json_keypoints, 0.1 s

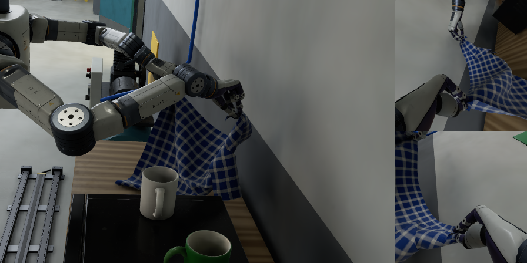R 745 -261 392, 65 0 -76, 47 79 40, 0, tips 14 37 125, 25 48 125, 6 51 126, -11 43 56, -22 42 51. L 611 67 328, 50 1 -87, -60 72 -34, 0, tips 14 -37 125, 24 -49 125, 6 -51 127, -10 -43 56, -22 -42 51. Base. Camera 337 -1546 860, 21 90 -38, 98 -18 12
{"right": {"points": [667.0, -260.1, 483.2, 740.2, -268.5, 388.0, 749.7, -252.8, 396.0], "thumb": [13.8, 37.4, 125.2], "index": [24.8, 48.5, 125.2], "middle": [6.0, 51.1, 125.7], "ring": [-10.5, 42.7, 55.7], "little": [-22.1, 41.8, 51.0]}, "left": {"points": [551.4, 66.7, 431.8, 604.8, 74.7, 324.1, 616.8, 60.3, 330.9], "thumb": [14.4, -37.0, 125.4], "index": [24.5, -49.1, 125.3], "middle": [5.6, -51.4, 126.8], "ring": [-10.4, -43.1, 55.5], "little": [-22.0, -41.8, 51.0]}, "base": [0.0, 0.0, 0.000]}

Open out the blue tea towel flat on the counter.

{"right": {"points": [675.3, -262.5, 493.0, 754.2, -271.9, 402.5, 763.1, -255.9, 410.8], "thumb": [17.1, 59.2, 117.4], "index": [20.9, 38.9, 121.3], "middle": [5.5, 42.9, 121.5], "ring": [-10.7, 42.6, 55.7], "little": [-21.4, 41.3, 50.7]}, "left": {"points": [578.8, 100.2, 454.4, 640.5, 108.5, 351.4, 651.9, 93.9, 359.0], "thumb": [16.8, -59.6, 117.3], "index": [20.9, -39.3, 121.7], "middle": [5.1, -40.3, 121.0], "ring": [-10.6, -43.5, 55.3], "little": [-21.5, -41.2, 51.6]}, "base": [0.0, 0.1, 0.000]}
